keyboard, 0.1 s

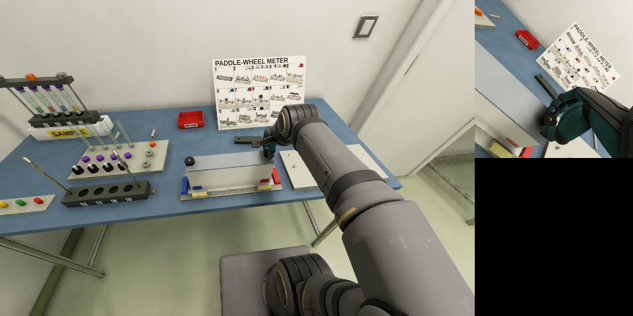R 97 390 387, 0 100 -1, -6 1 100, 22, tips 12 21 104, 20 56 105, 5 56 105. Base. Head -7 47. Camera 529, 0 73 68, 100 0 0

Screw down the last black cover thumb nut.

> e12 x15
